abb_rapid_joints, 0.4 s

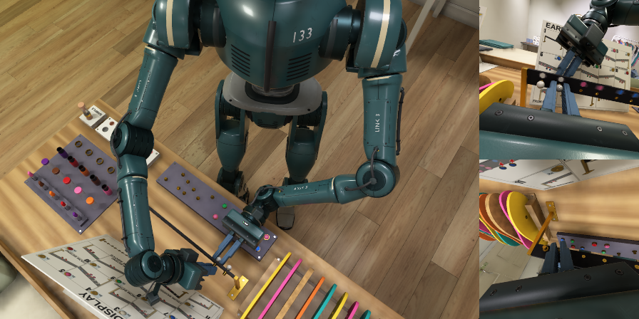R joints 54 17 -51 52 84 -89 -135, 526 -84 119, -26 53 -81, -42 -81 -40, 6. L joints 53 13 -115 82 -55 -65 -53, 494 -64 114, 88 -48 0, -48 -88 0, 12. Torso joints 479. Base. Camera 698 47 1037, -47 -10 -88, -17 99 -3
T_ROB_R: MoveAbsJ [54.0,16.9,-50.6,52.4,83.7,-89.0,-135.4], vmax, fine, tool0;
T_ROB_R: g_MoveTo 6.0;
T_ROB_L: MoveAbsJ [53.0,12.9,-115.1,81.6,-54.8,-64.8,-53.2], vmax, fine, tool0;
T_ROB_L: g_MoveTo 12.0;
Set_torso [479.2];
Set_base [0.0,0.0,0.0];

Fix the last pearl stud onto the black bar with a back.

T_ROB_R: MoveAbsJ [53.7,17.0,-50.6,53.1,83.7,-89.0,-135.0], vmax, fine, tool0;
T_ROB_R: g_MoveTo 6.3;
T_ROB_L: MoveAbsJ [53.1,12.7,-115.0,81.2,-54.7,-64.6,-53.2], vmax, fine, tool0;
T_ROB_L: g_MoveTo 0.0;
Set_base [0.0,0.1,0.0];
